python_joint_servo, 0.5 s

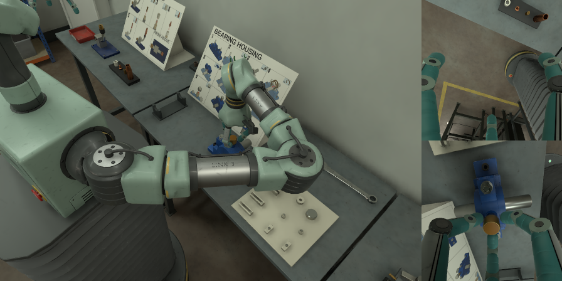R joints 86 52 -78 119 -131 122 76, 427 -244 122, 0 0 -100, -63 78 0, 31, tips 0 -23 145, 22 11 146, -19 13 145. L joints 154 71 -131 82 -135 148 -103, 379 555 324, 0 0 -100, 65 -76 0, 142, tips 0 82 147, 71 -41 147, -71 -41 147. Torso joints 363. Base. Camera -93 -565 792, 52 41 -75, 62 -78 0
right.servo_j([1.494, 0.907, -1.369, 2.080, -2.278, 2.125, 1.329])
right.gripper.move(0.031)
right.move_thumb(0.000, -0.023, 0.145)
right.move_index(0.022, 0.011, 0.146)
right.move_middle(-0.019, 0.013, 0.145)
left.servo_j([2.681, 1.243, -2.284, 1.429, -2.362, 2.585, -1.798])
left.gripper.move(0.142)
left.move_thumb(0.000, 0.082, 0.147)
left.move_index(0.071, -0.041, 0.147)
left.move_middle(-0.071, -0.041, 0.147)
torso.move(0.363)
base.move(0.000, 0.000, 0.000)

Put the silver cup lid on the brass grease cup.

right.servo_j([1.494, 0.910, -1.370, 2.079, -2.278, 2.124, 1.326])
right.gripper.move(0.036)
right.move_thumb(0.000, -0.026, 0.146)
right.move_index(0.023, 0.012, 0.147)
right.move_middle(-0.023, 0.013, 0.147)
